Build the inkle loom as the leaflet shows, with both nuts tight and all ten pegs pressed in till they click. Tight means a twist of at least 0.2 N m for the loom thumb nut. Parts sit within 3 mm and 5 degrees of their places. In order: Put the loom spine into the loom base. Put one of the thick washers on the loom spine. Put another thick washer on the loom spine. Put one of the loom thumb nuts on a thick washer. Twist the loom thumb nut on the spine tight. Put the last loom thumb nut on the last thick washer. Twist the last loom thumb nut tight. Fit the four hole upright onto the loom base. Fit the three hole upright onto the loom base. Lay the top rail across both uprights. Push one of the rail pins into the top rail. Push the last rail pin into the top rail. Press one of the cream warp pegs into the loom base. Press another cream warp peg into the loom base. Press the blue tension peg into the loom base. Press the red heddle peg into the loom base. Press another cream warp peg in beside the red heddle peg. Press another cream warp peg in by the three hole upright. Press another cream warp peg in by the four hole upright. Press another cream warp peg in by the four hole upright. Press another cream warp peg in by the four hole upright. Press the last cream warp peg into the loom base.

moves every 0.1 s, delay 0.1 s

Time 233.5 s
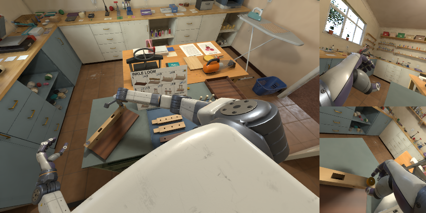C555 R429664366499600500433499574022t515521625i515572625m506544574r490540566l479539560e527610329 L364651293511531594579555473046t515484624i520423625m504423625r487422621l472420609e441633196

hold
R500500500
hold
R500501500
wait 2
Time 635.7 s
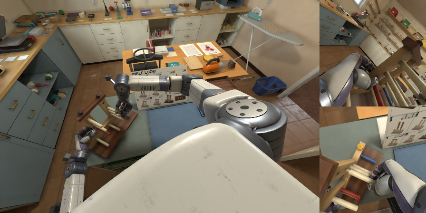C555 R439639337448569449532571563010t515535624i520560625m504561625r487555622l472558609e538591346 L401653316547511587588502452016t519468624i522437627m504437626r487437622l473441608e433631191

R497500503
R496500503
R496500503
hold
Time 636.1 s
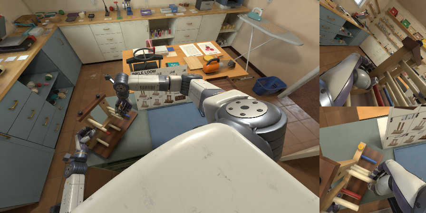C555 R438639337448569449532571563010t515535624i520560625m504561625r487555622l472558609e537591346 L401653316547511587588502452016t519468624i522437627m504437626r487437622l473441608e433631191

hold
hold
R497502502501500501500
R495502503501500502500
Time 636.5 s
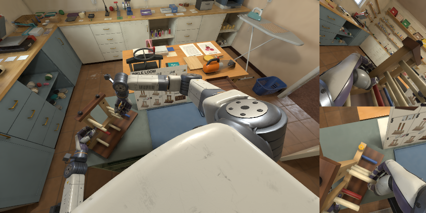C555 R437639338448569449532571563010t515535624i520560625m504560625r487555622l472558609e537591346 L401653316547511587588502452016t519468624i522437627m504437626r487437622l473441608e433631191

R493502503
R492501504500500501500
R493501503500500501500
hold
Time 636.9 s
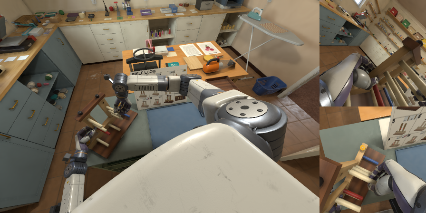C555 R436639338447568449531571563010t514535624i520560625m504561625r487555622l472558609e536591346 L400653316547511587588502452016t518468624i522437627m504437626r487437622l473441608e433631192

hold
hold
R498501501500500500500
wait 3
R499501501
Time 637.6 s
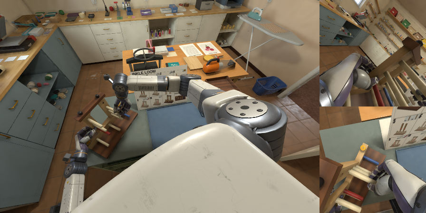C555 R436639338447568449531571563010t514535624i520560625m504561625r487555622l472558609e536592346 L400653316547511587588502452016t518468624i522437627m504437626r487437622l473441608e433631192

hold
hold
Rt502518493
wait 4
Rt501515496i500488496m500496499
Rt500506499i500495499m500499500
Rt500499500i500501500m500501500r500501500l500501500
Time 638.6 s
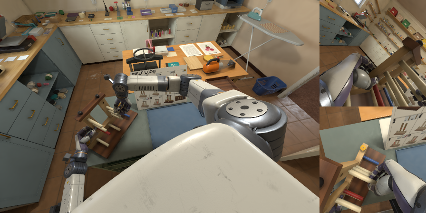C555 R436639338447568449531571563010t514535624i520560625m504561625r487555622l472558609e536592345 L401653316547511587588502452016t519468624i522437627m504437626r487437622l473441608e433631191

Rt500497500i500503500m500503500r500503500l500503500
Rt500495499i500505499m500505499r500506500l500506500
Rt501494500i500506500m500506500r500508499l500510500
Ri501504500m500503500r500508500l501507500
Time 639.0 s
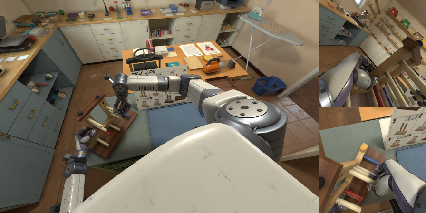C555 R436639338447568449531571563016t514532624i520563625m504564625r487558622l472560609e536592345 L401653316547511587588502452016t519468624i522437627m504437626r487437622l473441608e433631191

Rr500507500l500506500
R500501501i501500500
R505501499
R510501496
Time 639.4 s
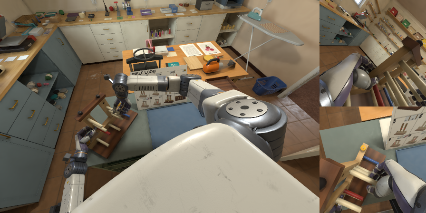C555 R436639338447568449531571563024t514527624i520567625m504567625r487566622l473568609e536592345 L401653316547511587588502452016t519468624i522437627m504437626r487437622l473441608e433631191

R516501494
R520500491
R515497490
R506494490
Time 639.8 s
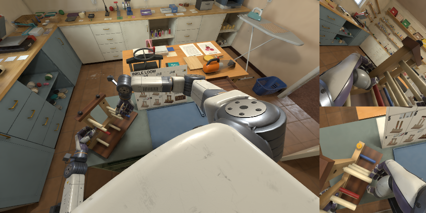C555 R442639336447568450531571563025t514527624i521567625m504567625r487567622l472569609e542592346 L401653316547511587588502452016t519468624i522437627m504437626r487437622l473441608e433631191

R498493491
R496493493
R496496496
hold
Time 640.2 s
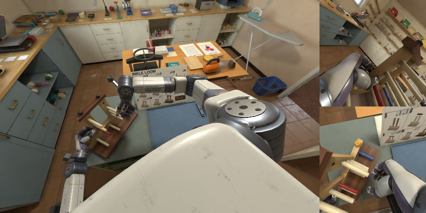C555 R443636331447568449531571564025t514527624i521567625m504567625r487567622l472569609e543592346 L401653316547511587588502452016t519468624i522437627m504437626r487437622l473441608e433631191

hold
hold
R499502502
R498503504
R496503505
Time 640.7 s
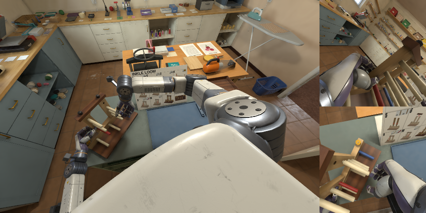C555 R443636331447568449531571563025t514527624i521567625m504567625r487567622l472569609e543592346 L401653316547511587588502452016t519468624i522437627m504437626r487437622l473441608e433631191

R494502505
R492500504 L503508499
R492499504 L504508499
R490498505 L505509499
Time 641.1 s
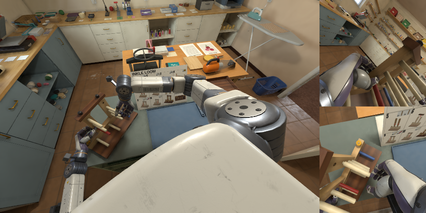C555 R441637332447568449531571563024t514527624i520567625m504567625r487567622l472569609e541592346 L401653316547511587588502452016t518468624i522437627m504437626r487437622l473441608e433631191

R489498506 L506509498
R488497505 L508509498
R489497505 L509509497
R491498504
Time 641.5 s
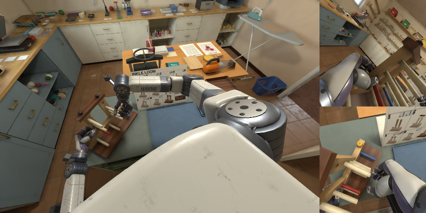C555 R439637333448569449532571563025t514527624i519567625m504567625r487567622l472569609e539592345 L401653316547511588588502453016t518467624i522436627m504436626r487437622l473441608e434631191

Ri503499500
R493498503i504499500
hold
Ri505499501
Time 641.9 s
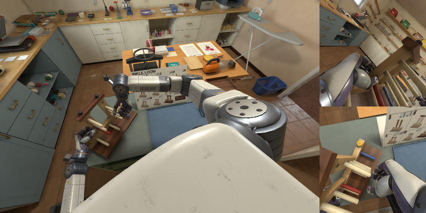C555 R439637333448569449532571563025t514527624i518568625m504567625r487567622l472569609e538592345 L401653316547511588588503453016t518466624i522435627m504435626r487436622l473441608e434631191

R496498501i505498501 L508509498
R500498499 L507509498
R508498497501499502500i505498500 L506509499
R518500496502498500500 L504508499
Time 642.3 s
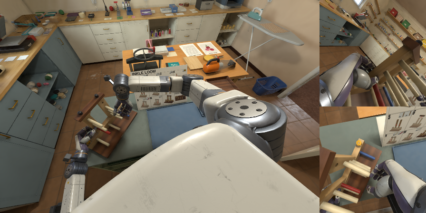C555 R440636333448569449532571563025t514527624i522567626m504567625r487567622l472569609e539592345 L401653316547511588588502453016t518466624i522435627m504435626r487436622l473441608e434631191

R532502500504494496500e524491505 L503508499
R545504509506489490500i498500499 L502508500
R553504518508486485500
R558506521509484482500i497501500
